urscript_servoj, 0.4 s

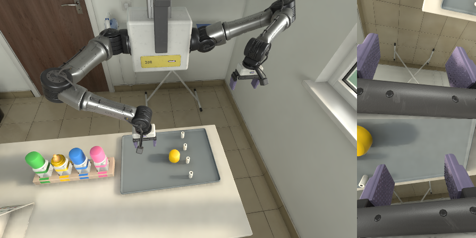R joints 95 32 -110 109 88 -72 78, 474 -112 161, 0 0 -100, -1 -100 0, 72. L joints -16 116 26 130 115 -81 47, 355 346 370, 0 0 -100, 0 -100 0, 94. Torso joints 343. Base. Camera 1008 -81 940, -64 14 -76, 15 99 5
servoj([1.6498, 0.5508, -1.9239, 1.9020, 1.5305, -1.2561, 1.3558]) # right
rq_move(60) # right
servoj([-0.2772, 2.0266, 0.4595, 2.2666, 2.0020, -1.4052, 0.8282]) # left
rq_move(0) # left
set_torso([0.343])
set_base([0.000, 0.000, 0.0000])

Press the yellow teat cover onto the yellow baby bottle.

servoj([1.5485, 0.2792, -1.9272, 1.7415, 1.4816, -1.2193, 1.4851]) # right
servoj([-0.2743, 2.0256, 0.4606, 2.2656, 2.0050, -1.4076, 0.8270]) # left
set_torso([0.342])
set_base([0.000, 0.000, 0.0001])
